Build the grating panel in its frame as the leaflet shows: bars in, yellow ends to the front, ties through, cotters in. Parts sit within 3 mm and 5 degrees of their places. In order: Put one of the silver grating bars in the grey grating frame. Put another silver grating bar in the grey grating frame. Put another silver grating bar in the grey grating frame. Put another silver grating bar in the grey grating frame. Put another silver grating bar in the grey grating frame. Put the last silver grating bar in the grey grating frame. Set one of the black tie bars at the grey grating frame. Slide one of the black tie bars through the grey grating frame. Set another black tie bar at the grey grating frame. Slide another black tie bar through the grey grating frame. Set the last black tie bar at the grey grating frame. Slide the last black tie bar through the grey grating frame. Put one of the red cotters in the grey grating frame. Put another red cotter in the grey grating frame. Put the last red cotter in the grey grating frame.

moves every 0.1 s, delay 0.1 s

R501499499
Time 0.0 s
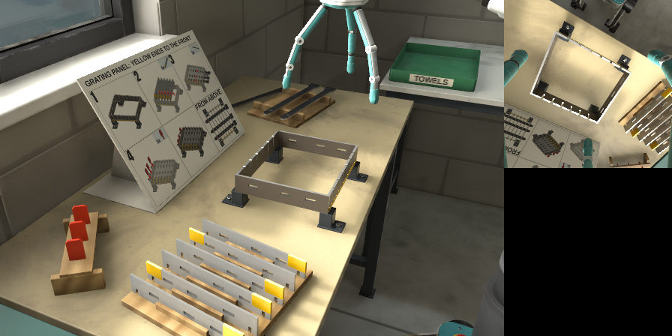C530 R536580467499600502457501410175t500404700i583548700m417548700e581531540

B500504500
B502513500
B503526500
R497500493 B505539499
B506550499
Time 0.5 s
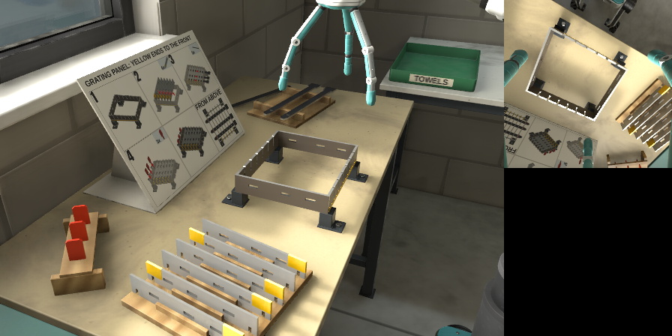C530 R531580460498600501456500410175t500404700i583548700m417548700e575530531

B507557499
B507561499
B507563499
B507562499
B507558500
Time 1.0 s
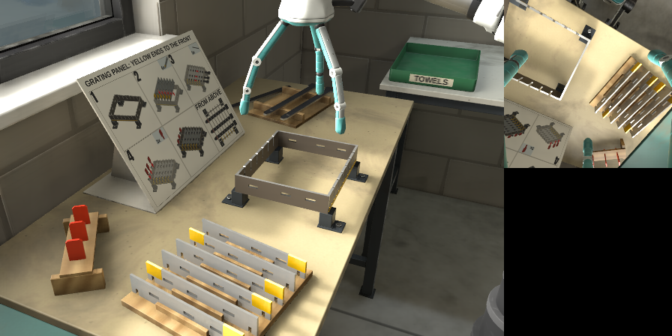C530 R512580431499600502456501410175t500404700i583548700m417548700e557530504

B506552500
B505544500
B504533499
B503521500
R503499504
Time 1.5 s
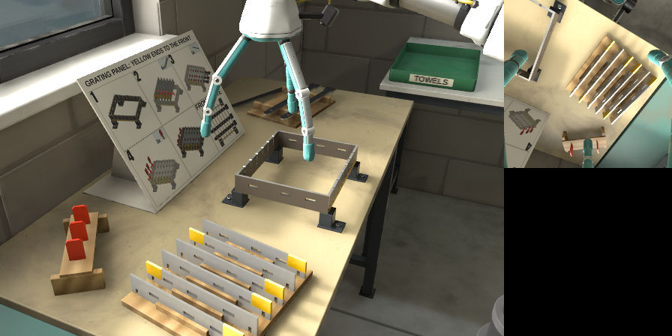C530 R501580413499600502456501410175t500404700i583548700m417548700e548531489

hold
hold
hold
hold
hold
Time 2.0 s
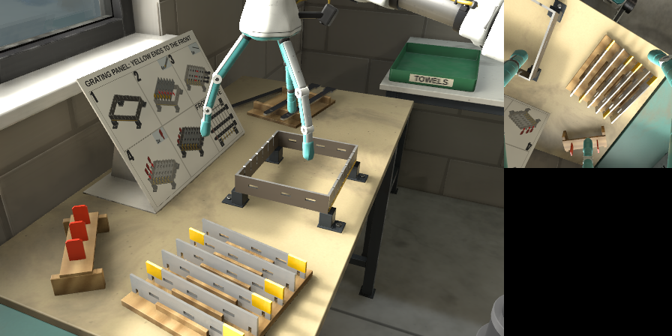C530 R501580415498600501456500410175t500404700i583548700m417548700e547531488

hold
hold
hold
hold
R500500498500497500500t500501500i499500500m501500500
R500502498500493500500t500507502i491495503m509495503e503496502
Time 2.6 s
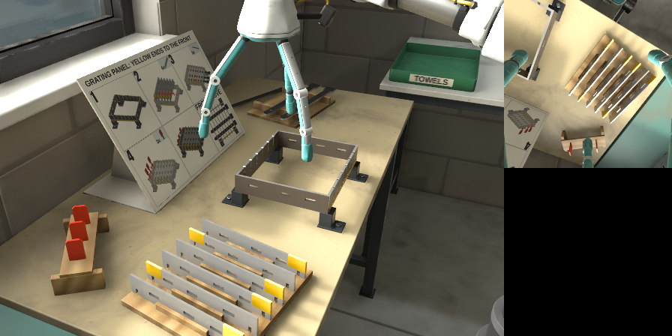C530 R501580414499600501456501410175t500404700i583548700m417548700e546531487

R499504498500488500500t500502500i498499500m502499500e505491503
R499505499500484500500t500503501i496498501m504498501e507485503
R499507499500481500500t500513503i484490504m516490504e508483503
R499507499500479500500t500503499i499499499m501499499
R500507498500478500500i503501497m497501497
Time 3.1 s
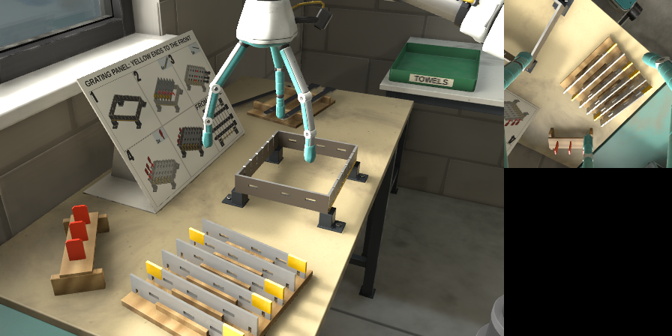C530 R500583413499600501477501403149t500416703i569540703m431540703e549525487

R500508498500477500500t500497497i506503496m495503496
R498508499500477500500t500503500i499500499m501500499
R499508499500477501500t500505500i496498500m504498500
R499508499500477501500t500505500i496498500m504498500
R499508499500477500500t500506500i494497500m506497500
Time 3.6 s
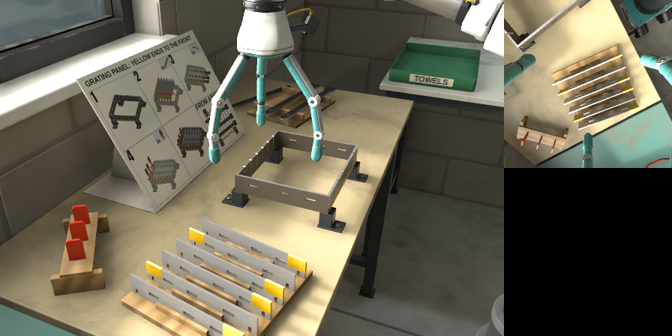C530 R500587412498600500512500401154t500416700i572542700m428542700e548528488

R498508498500477500500t500505500i496498500
R498508497500477500500t500507500i495497500m504498500
R499508497500477500500t500505500m504497500
R500507498501477500500t500505500i494497500m506496500
R500507498501477500500t500505500i496498500
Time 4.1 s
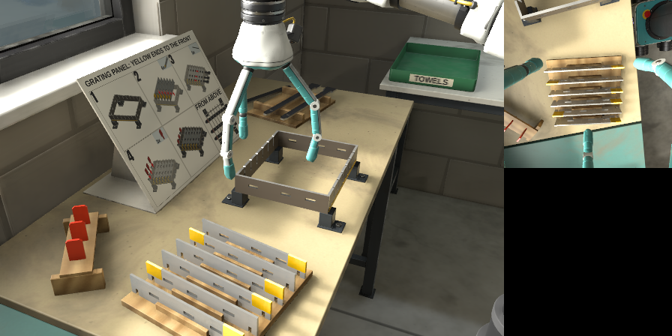C530 R500590411498600499543500410138t500425700i565538700m435538700e547531488

R499508498500477501500t500505500i495497500m504498500
R499508498500477501500t500505500i496497500m504498500
R498508499500478500500t500505500i494496500m506496500
R498507499500478500500t500505500m504498500
R498508498500477500500t500505500i496498500m504498500
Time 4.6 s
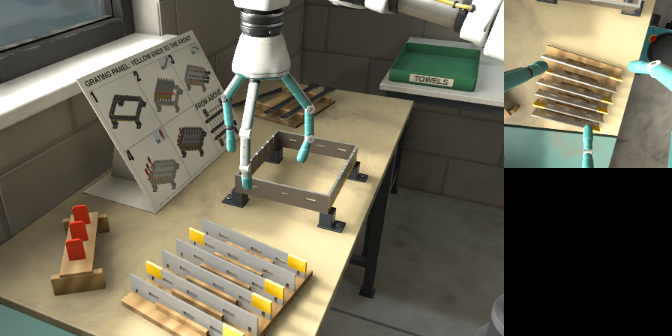C530 R500594410498600499572501430120t500433700i558533700m442533700e546534488

R499508498500477500500t500505500i496498500m504498500
R499508498500477500500t500507500i494497500m506496500
R498507498500477500500t500505500m504497500
R498507498500477501500t500505500i494497500m506497500
R499508498500477501500t500505500
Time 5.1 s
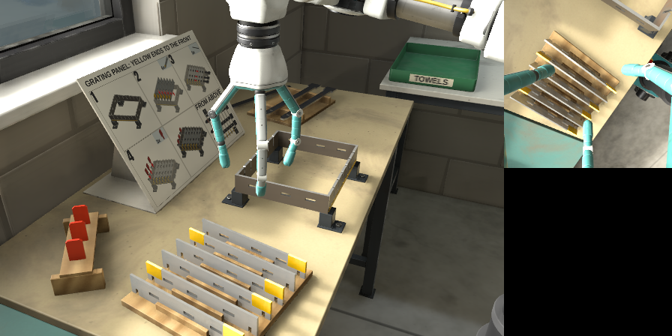C530 R500598409499600498592500460103t500443700i550529700m450529699e546538487

R499508498500477500500t500505500i494496500m506497500
R499508499501477500500t500505500m504497500
R498507499501477500500t500505500i494496500m506496500
R499507499500477500500t500505500
R499507498500477500500t500507500i496498500m506497500
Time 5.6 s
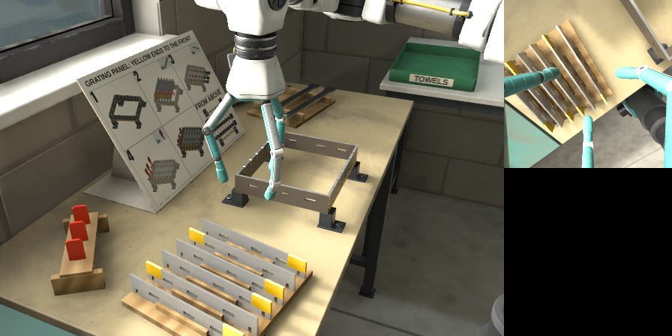C530 R500602409499600498600501494085t500451700i542524700m457524699e545540487

R499508499500478500500t500505500i496498500
R499508499500478501500t500505500i494496500m504498500
R499508499500477500500t500505500i496498500m504497500
R499508498500477500500t500505500i496498500m506496500
R498508498500477500500t500505500i495498500
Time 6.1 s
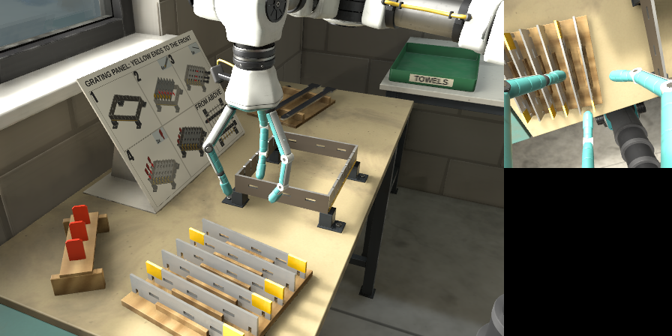C530 R501606410500600498596501529068t500460700i535520700m464521700e545543487

R498508497500477500500t500505500i494496500m506497500
R499508498500477500500t500505500
R500508499500477500500t500507500i494496500m505498500
R500508499500477501500m504497500
R499507499500478501500t500505500i495498500m504497500
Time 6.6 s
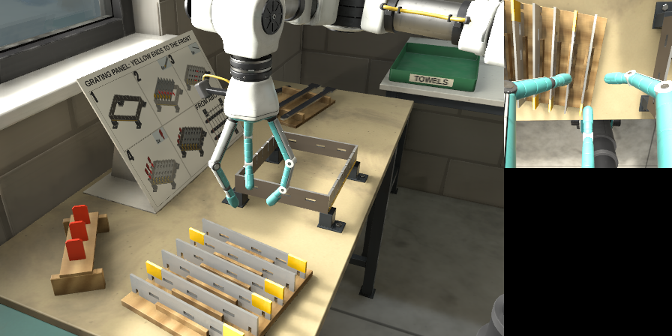C530 R501610410501600498579501561050t500469700i528516700m472516700e544546487

R499506499500480500500t500505500i495498500m504497500
R499505499500483500500t500505500i495497500m505498500
R499504498500487500500t500505500i496497500m505498500
R499503498500490500500t500507498i492495497m508495497
Rt500515496i482490494m518489494
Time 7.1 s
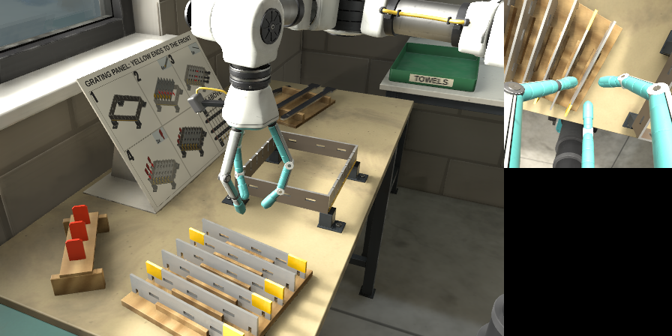C530 R501613411501600498558501581033t500477700i520511700m480512700e545548487

Rt500499501i501501501m499500501
hold
Rt500492502
hold
hold
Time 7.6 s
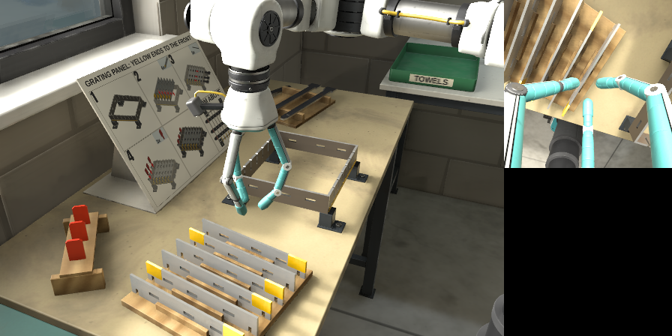C530 R501613411502600498554501584028t500479700i518510700m482510700e544548487

hold
R501498498
R501498497
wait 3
R496501492
R490502484t500501500i499499500m502499500
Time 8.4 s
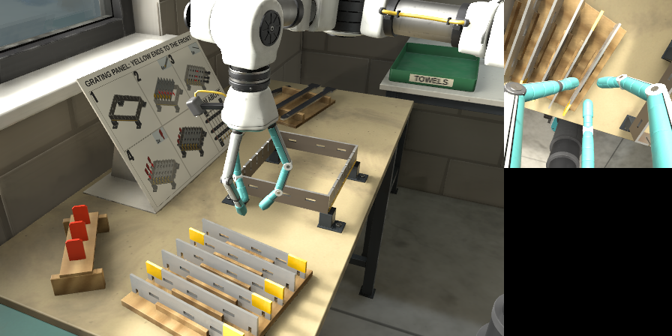C530 R501613411502600498554501584029t500479699i518511700m482510700e544548487

R483505473m501500500
R477507465t500502500i498499500m502499500
R473510457501500501500t500504499i494497498m506497498
R470511452t500502500i498499500m502499500
R469512449t500504499i495497499m505497499
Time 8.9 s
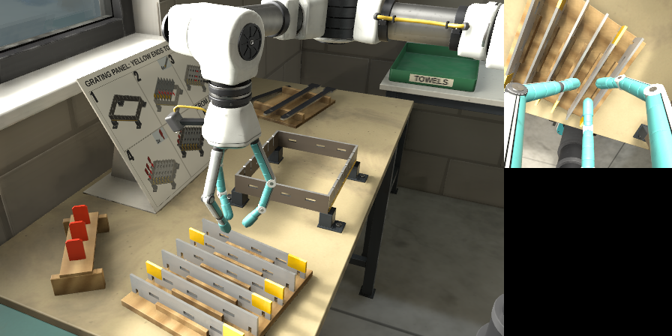C530 R493616399502600498554501584023t500481699i515509699m485509699e537549475

R470512449t500508498i490494497m509494497
R474510454t500500501i501500501m499500501
R478508460
R483506470
R488504478i502501500
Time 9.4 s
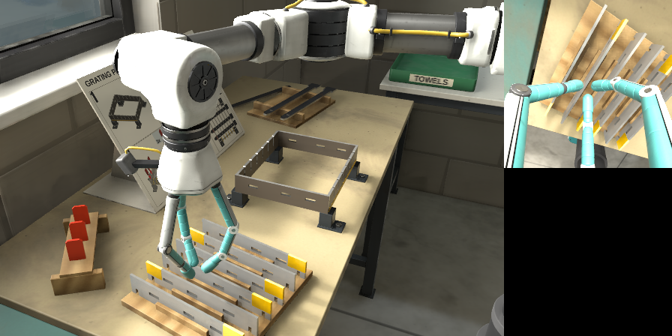C530 R480621379502600499554500584017t500484700i512507699m487507699e527550452

R493502488
hold
hold
hold
hold
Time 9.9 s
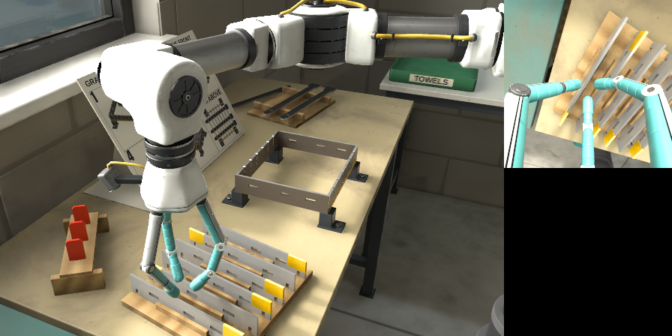C530 R477622373501600499554500584020t500483700i514508699m486508700e526551446

R501501500
R502503500
R502505501
R501505501
R500505501
R500506500
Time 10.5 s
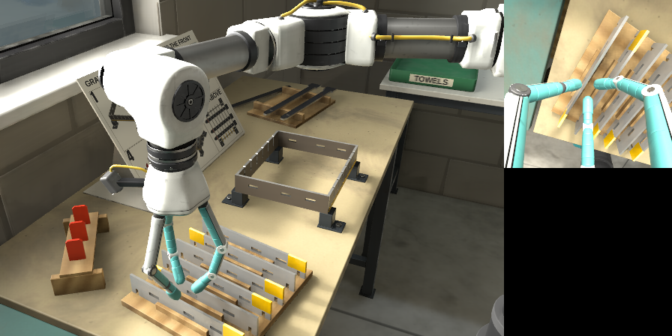C530 R477624374501600499554501584020t500483700i514508699m486508700e526552447

R501506500500501500500
R501506500
R501506500
R500506500
R500507499
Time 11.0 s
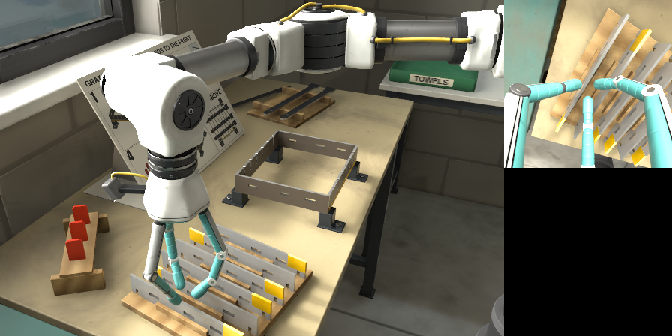C530 R477627374501600498555501584020t500483700i514508699m486508700e526553447

R500507499
R501507499
R501506499
R500506499
R500505499
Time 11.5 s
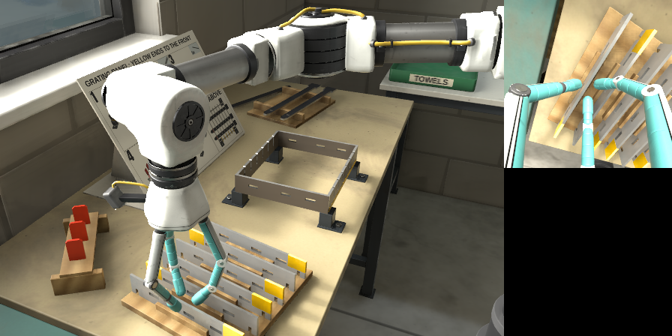C530 R477630374501600498555501584020t500483700i514508699m486508700e526555447

R500505499
R501503499
hold
R501500499
hold
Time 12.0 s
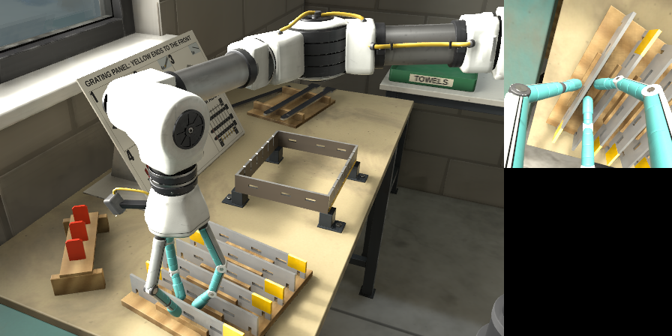C530 R477632374501600498555501584020t500483700i514508699m486508700e526556447

hold
Rt500506500i496498500m505497500
hold
Rt500506499i496498500m505497499
Rt500506500i496498500m505497500
Rt500506500i496498500m505497500
Rt500499500i496497500m500500499
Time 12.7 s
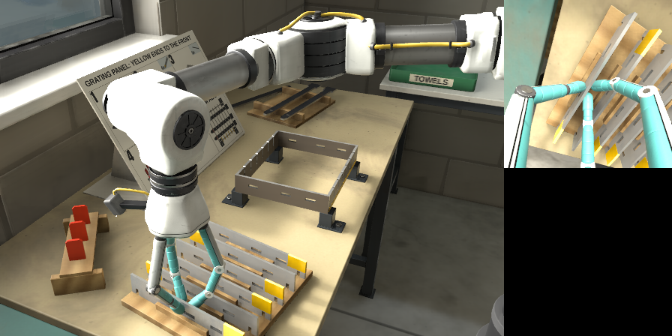C530 R477632374501600498555501584007t500491700i509506700m492505700e526556447

Rt500499499i495497500m499500499
Ri495496499
Rt500508498i493495497m507496498
Rt500520492i480487489m522487490
Rt500530486i467480479m534480480
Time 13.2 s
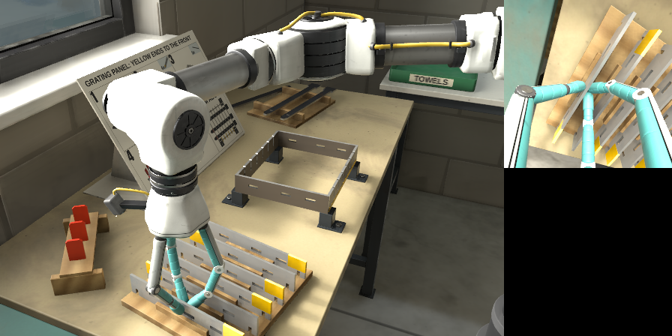C530 R477632374501600498555501584003t500490700i504504700m493504699e526556447

Rt500533484i465477476m535478478
Rm534478478
hold
Rt500531485
hold
R501497500
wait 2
Ri466476477
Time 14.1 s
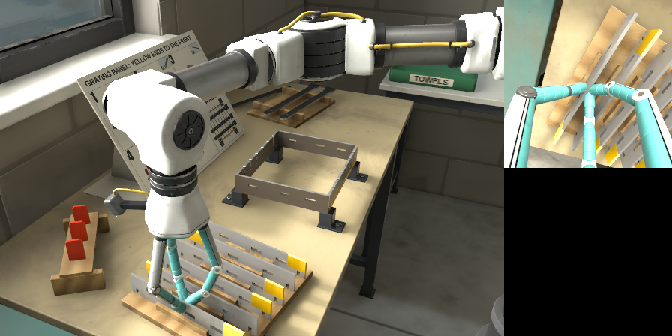C530 R477632374501600498555501584000t500493699i502503698m498503697e526556447

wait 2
R501494500
R502488500
R502481500
R501475499
R501469500i465477477
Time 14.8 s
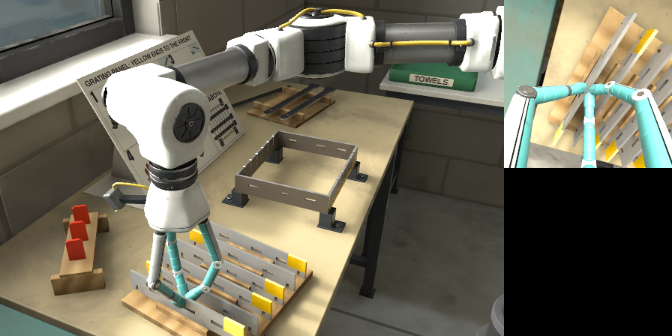C530 R477629374501600498555501584000t500493699i502503698m498504697e526554447

R501467499
R501468499
R501473499
R501479499
R502484499
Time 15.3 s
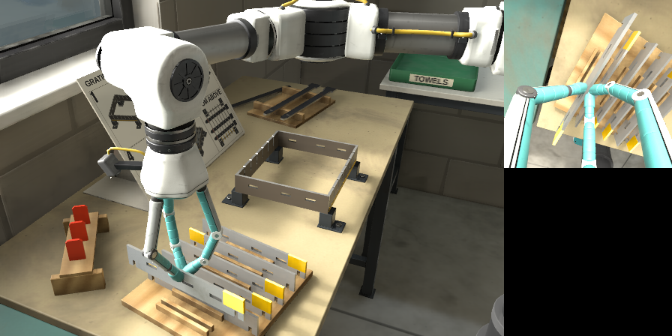C530 R477617374501600498555501584000t500493698i502504698m498504697e526548447

hold
hold
hold
R501498499
hold
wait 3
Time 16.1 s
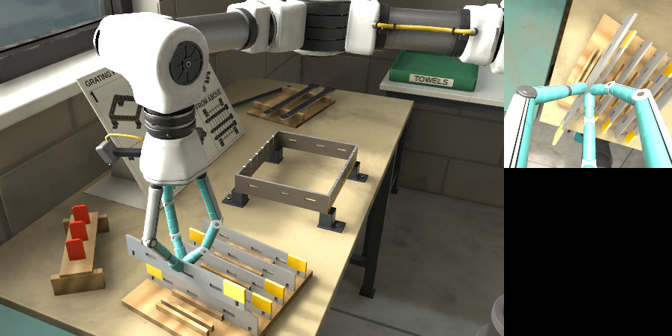C530 R477613374501600498555501584000t500493698i502504698m498504697e526546447

hold
R500499499
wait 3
R505498506
R509497514500499500500
R514496526
R518495534500498500500
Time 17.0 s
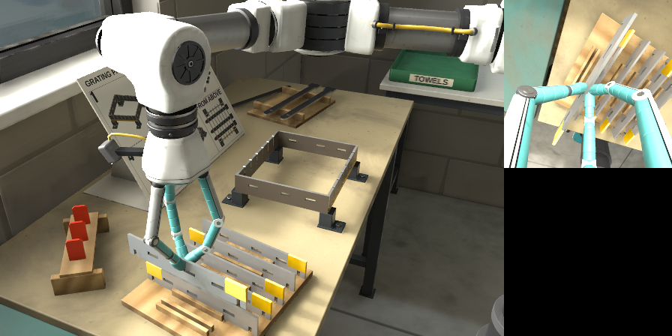C530 R478613376501600499555501584000t500493698i502504698m498504697e527546449

R522495541500498500500
R525494545500498500500
R526495547500498499500
R526495547500498499500
R525496547500498499500
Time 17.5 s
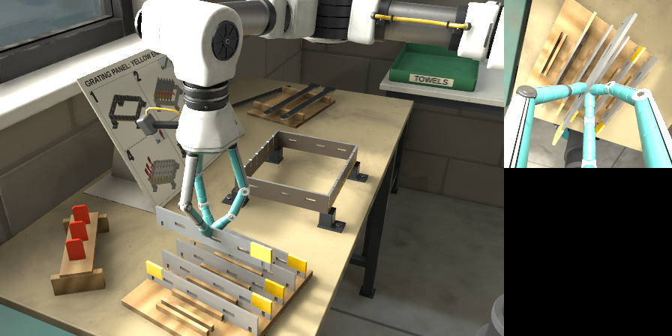C530 R487612394500600498552501585000t500493698i502504698m498504697e533546469

R525495548500497500500
R525496549
R525496549500498499500
R525496548500498499500
R525496547501497499500
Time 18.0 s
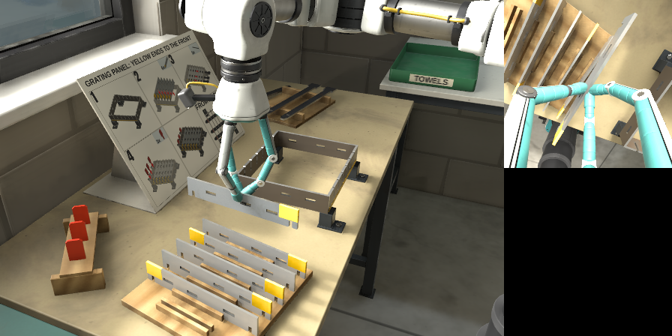C530 R498611416500600498549502587000t500493698i502504698m498504697e546546489

R526497547501497499500
R526498546
R526498546500498499500
R526499546500497500500
R526499547
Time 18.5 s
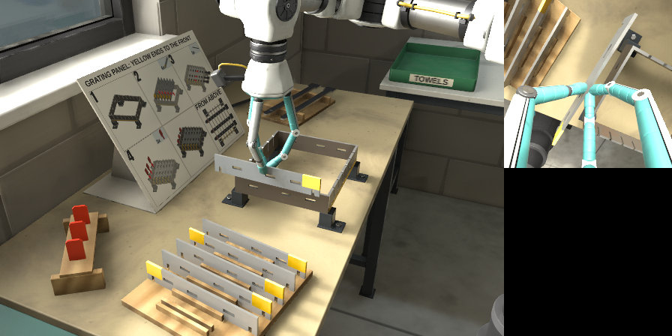C530 R510610440501600498545501589000t500493698i502504698m498504697e567548508

R526500548501498500500
R525500547501498499500
R525500547
R525501547500498500500
R525502547500498500500
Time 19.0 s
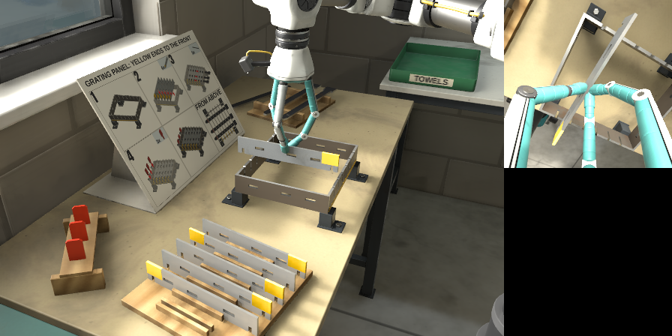C530 R520611460501600498543501590000t500493698i502504698m498504697e584549517

R525503548
R524502547501498499500
R521502543
R519501537
R515501528501499500500
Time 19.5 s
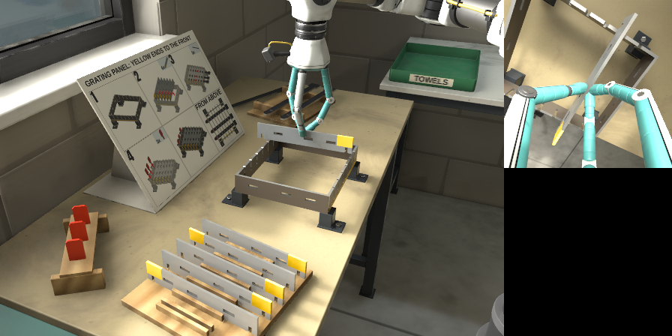C530 R530613482502600498540501592000t500493698i502504698m498504697e605550523

R511501519
R506500509
R503499503
R501498500500500500500
hold
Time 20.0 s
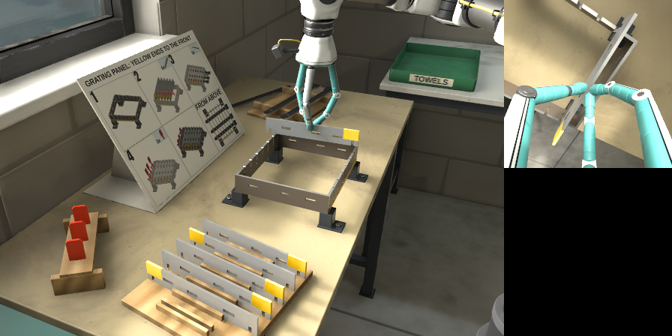C530 R535614491502600499539501592000t500493698i502504698m498504697e613551524

hold
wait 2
R500497498
R500497497e502497500
hold
hold
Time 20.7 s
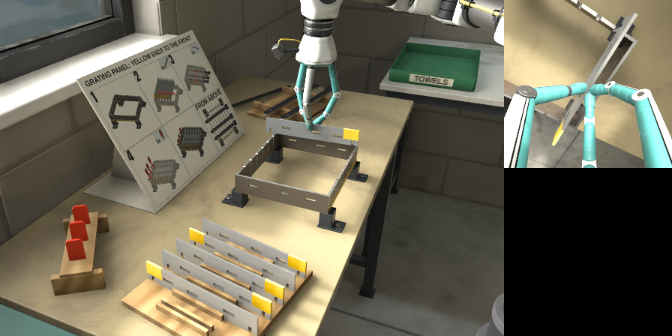C530 R535614491502600498539501592000t500493698i502504698m498504697e613550524

hold
R500498499
hold
hold
R501499498501500501500
R502501497
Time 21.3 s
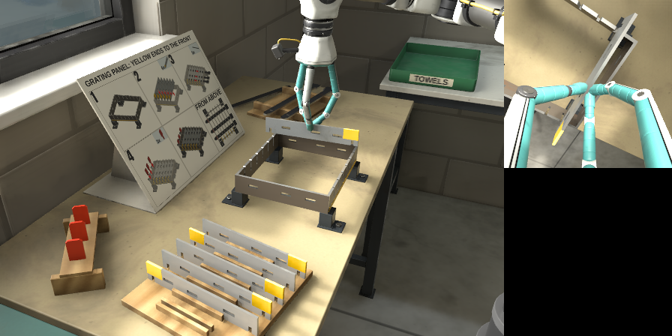C530 R535614491501600499539501592000t500493698i502504698m498504697e613550524

R504502496502500502500
R504503496502500502500
R503504497
R501505498
R500505498
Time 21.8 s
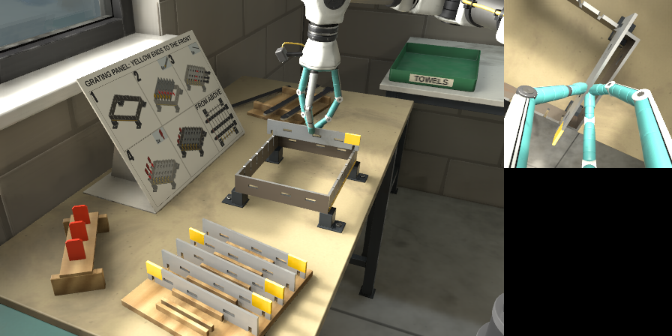C530 R535616490499600501539500592000t500493698i502504698m498504697e615550524

R500504498
R501503498
R501503498
R501503499
R500502499
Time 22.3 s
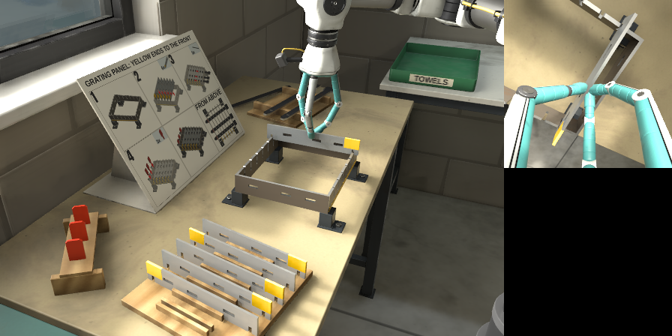C530 R535619490499600501539500592000t500493698i502504698m498504697e615551524

hold
hold
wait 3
R501498498501500500500
R501499497
hold
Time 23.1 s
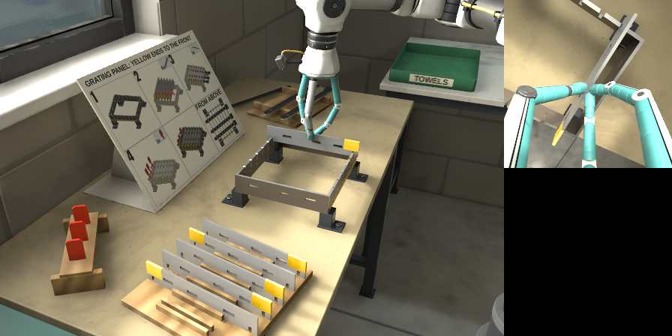C530 R535620490499600501539499592000t500493698i502504698m498504697e615552524

R500501498501500500500
R500502499
R500503498
R501503498
R501504498
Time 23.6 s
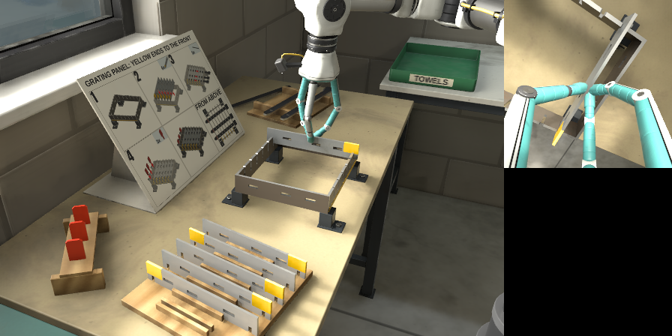C530 R535621490499600502539498592000t500493698i502504698m498504697e614552524

R501504498
R501505498
R501505498
R500505499
R500504499
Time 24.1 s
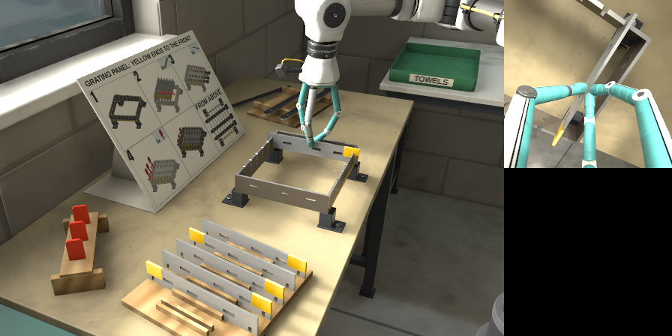C530 R536624490499600502539498592000t500493698i502504698m498504697e615553524

R500503499
R501502498
R501501498
R501500498
hold
R500500499
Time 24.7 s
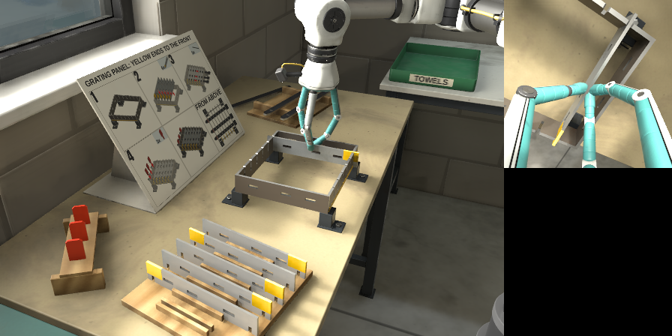C530 R536626490499600502539498592000t500493698i502504698m498504697e615554524

hold
hold
R500498499
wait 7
Rt500524490i473482484m526483485
Rt500508497i490494496m509494496
Rt500499500i501500500m499500500
Rt500499500i501500500m499500500
Rt500499500i502500500m499500500
Rt500499500i501500500m499500500
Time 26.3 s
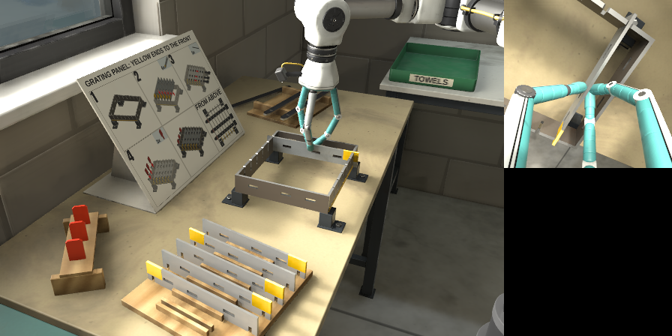C530 R536626490499600502539498592003t500490699i504506699m496506698e615554524

Rt500495500i506502500m495502500
Rt500493500i509503500m492502501
R501499498t500495500i508502500m492502501
Rt500499501m496501501
R501498498t500500501m498501501
R500491498
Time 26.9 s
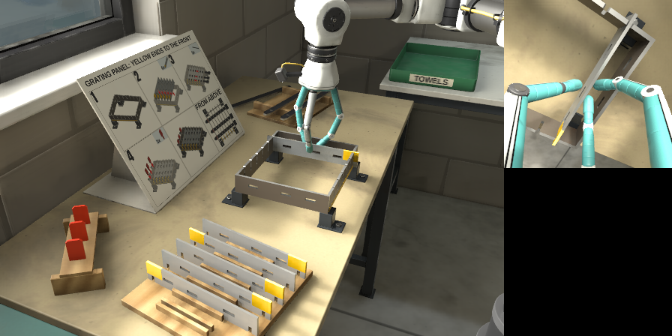C530 R536626490499600502539499592018t500484699i513508699m487508699e615554524

R500482497t500499500i501500500m498500500
R498470493
R495464487500501500500t500499500m499500500
R486471472
R478483458500503499500
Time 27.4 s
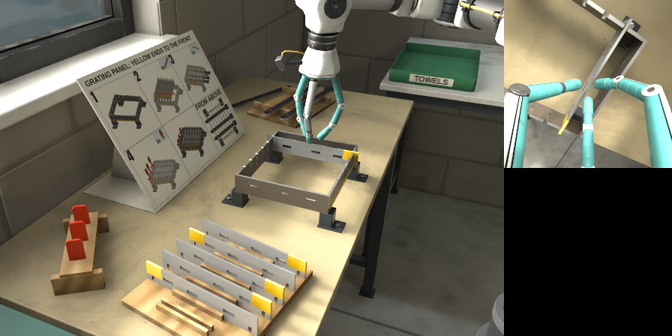C530 R534616487499600502540499592021t500483700i514508699m485508700e610551524

R473494448499503499500
R471497446499503499500t500499500i501501500m499501500e447499488
R471498446499503500500
R471497446500503500500
R472498445499503500500
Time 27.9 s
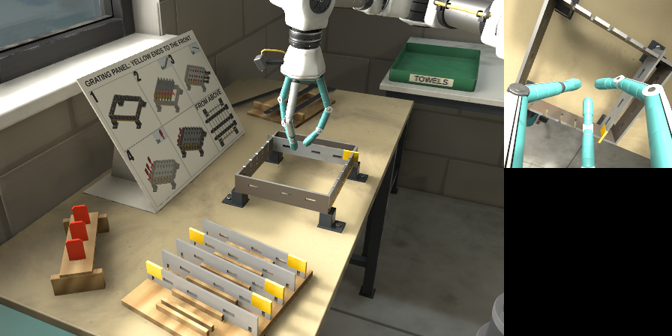C530 R524613467500600501543499590023t500482700i515509699m485509700e591550520

R472499445499503500500
R473500444499503500500
R473501444
R473501443499503500500
R472501443
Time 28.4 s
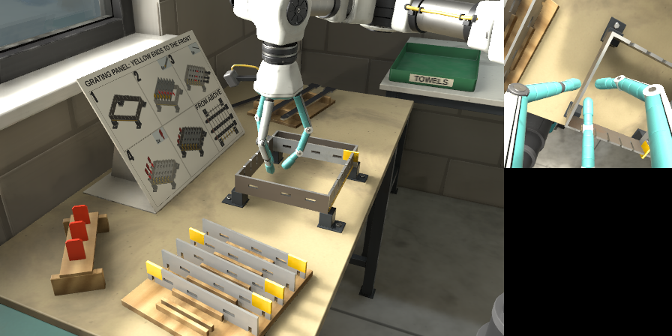C530 R511613443501600500547499588023t500482700i515509699m484509700e567551508

R472501444499503500500
R472501445500503500500
R472500445500503500500
R472500445499503501500
R473500445499503501500
